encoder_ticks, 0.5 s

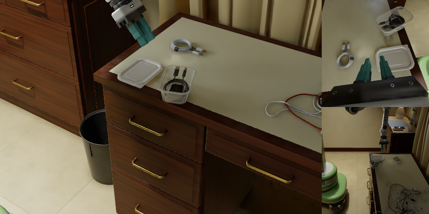R joints -24 106 139 127 9 -9 90, 660 -179 79, 0 -65 -76, -100 -1 0, 27. Torso joints 429. Camera -319 -884 760, 65 44 -62, 55 -83 -1
1770,3257,3632,3490,2146,1946,3067,27,429

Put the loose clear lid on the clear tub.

1823,3166,3660,3413,2168,1924,3073,27,429
